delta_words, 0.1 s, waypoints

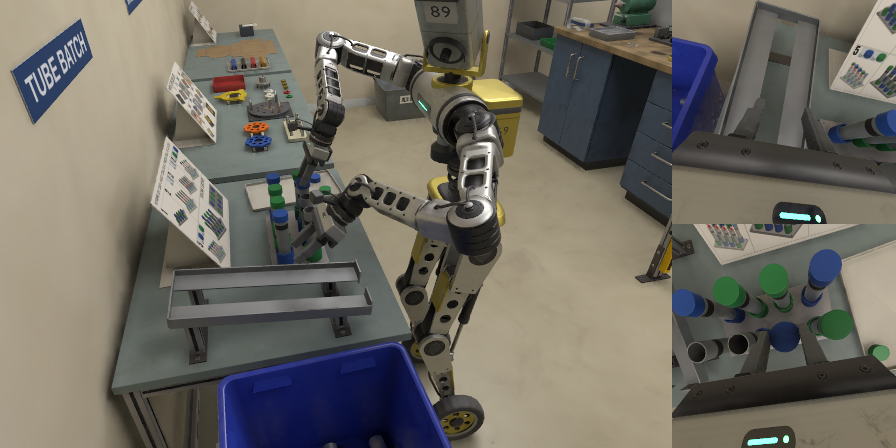R -123 653 1224, -45 89 -9, -20 0 98, 40. L -115 665 892, -75 65 -15, -19 0 98, 53. Base. Camera 1665, -2 55 83, 100 4 0

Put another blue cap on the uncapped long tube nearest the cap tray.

R left 1 down 7 tipnear 1 tipleft 3 close 40 L down 1 tipaway 0 B500500500
